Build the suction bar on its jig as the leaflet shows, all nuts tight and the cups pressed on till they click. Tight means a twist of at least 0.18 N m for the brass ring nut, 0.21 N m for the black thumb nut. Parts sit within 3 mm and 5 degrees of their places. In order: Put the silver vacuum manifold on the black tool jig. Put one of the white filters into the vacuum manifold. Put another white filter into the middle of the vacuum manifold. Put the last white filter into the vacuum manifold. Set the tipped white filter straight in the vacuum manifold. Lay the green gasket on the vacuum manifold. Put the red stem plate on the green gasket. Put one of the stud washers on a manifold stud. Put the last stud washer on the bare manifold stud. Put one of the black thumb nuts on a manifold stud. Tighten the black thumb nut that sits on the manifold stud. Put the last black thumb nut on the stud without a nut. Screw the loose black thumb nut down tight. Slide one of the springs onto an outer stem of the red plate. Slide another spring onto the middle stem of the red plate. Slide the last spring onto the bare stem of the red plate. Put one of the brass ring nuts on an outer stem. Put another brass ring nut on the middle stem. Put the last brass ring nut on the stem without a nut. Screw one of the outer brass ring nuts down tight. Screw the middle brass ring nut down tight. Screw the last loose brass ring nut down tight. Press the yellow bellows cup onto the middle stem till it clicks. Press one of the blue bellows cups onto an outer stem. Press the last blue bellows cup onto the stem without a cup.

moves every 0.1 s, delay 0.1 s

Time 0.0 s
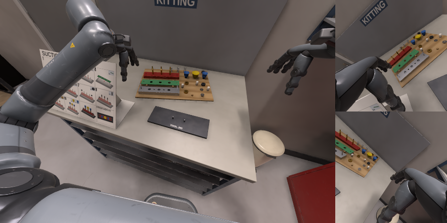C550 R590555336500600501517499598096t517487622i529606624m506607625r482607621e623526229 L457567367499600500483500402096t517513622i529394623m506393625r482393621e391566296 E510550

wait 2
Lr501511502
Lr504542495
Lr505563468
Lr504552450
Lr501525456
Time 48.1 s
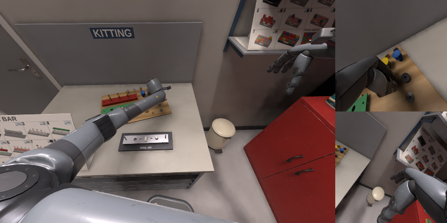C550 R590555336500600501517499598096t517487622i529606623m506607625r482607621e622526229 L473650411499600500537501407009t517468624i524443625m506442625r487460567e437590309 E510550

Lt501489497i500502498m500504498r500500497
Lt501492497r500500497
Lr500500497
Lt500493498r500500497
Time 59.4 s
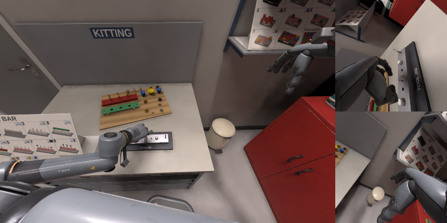C550 R590555336500600501517499598096t517487622i529606623m506607625r482607621e623526229 L463642330486587547413512452013t518475608i526433609m506457575r487460567e375571258 E510550

L503500499511513507500
L503501499510513506500
L503501499510514506500
L502502499511513507500e500500497
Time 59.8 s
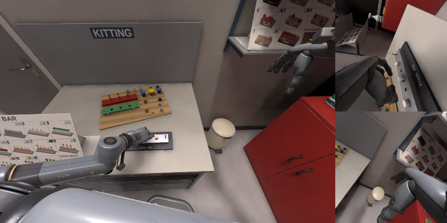C550 R590555336500600501517499598096t517487622i529606623m506607625r482607621e623526229 L465641330488578562405509470013t518475608i526433609m506457575r487460567e375571257 E510550

L502502499511513507500
L501502499510513506500
L501503499509511505500
L502507499506507503500
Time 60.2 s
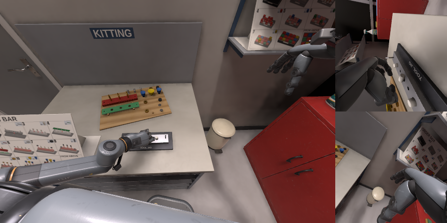C550 R590555336500600501517499598096t517487622i529606623m506607625r482607621e623526229 L466642330494566575400502491013t518475608i526433609m506457575r487460567e375572254 E510550

L502510500503503502500
L501507500
hold
hold
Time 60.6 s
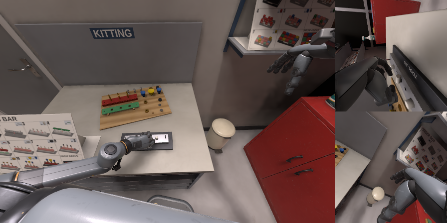C550 R590555336500600501517499598096t517487622i529606623m506607625r482607621e623526229 L467645330497561579400499497013t518475608i526433609m506457575r487460567e376576252 E510550

hold
hold
L501506500
L501512501
L501514501
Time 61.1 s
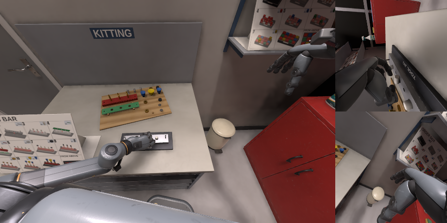C550 R590555336500600501517499598096t517487622i529606623m506607625r482607621e623526229 L467647330497561579400499497013t518475608i526433609m506457575r487460567e376577252 E510550

L501513500
L501508499
hold
L499504499t500495500i500504501
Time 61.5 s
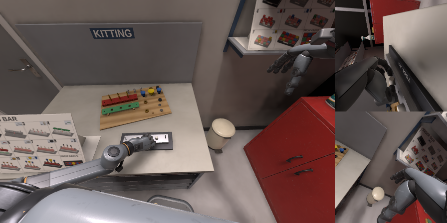C550 R590555336500600501517499598096t517487622i529606623m506607625r482607621e622526230 L467651331497561579400499497013t518475608i526434608m506457575r487460567e378582250 E510550

hold
Li500504501
Lt500498500i500505500
Lt500498500i500505500
